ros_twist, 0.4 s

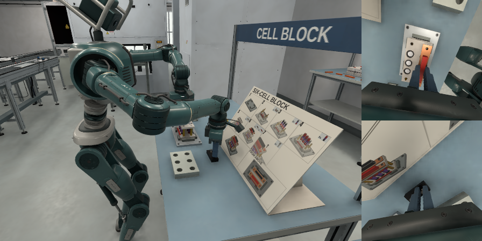R 464 -321 34, 0 0 -100, -44 -90 0, 8. L 368 -99 110, 0 0 -100, -100 0 0, 11. Base. Camera 208 -950 484, 16 89 -42, 98 -18 -1

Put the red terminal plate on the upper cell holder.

right_twist: {linear: {x: 0.000, y: 0.000, z: 0.000}, angular: {x: 0.00, y: 0.00, z: 0.00}}
right_gripper: {position: 0.000}
left_twist: {linear: {x: 0.001, y: -0.004, z: -0.003}, angular: {x: 0.00, y: 0.00, z: 0.00}}
left_gripper: {position: 0.000}
cmd_vel: {linear: {x: 0.000, y: 0.000}, angular: {z: 0.000}}
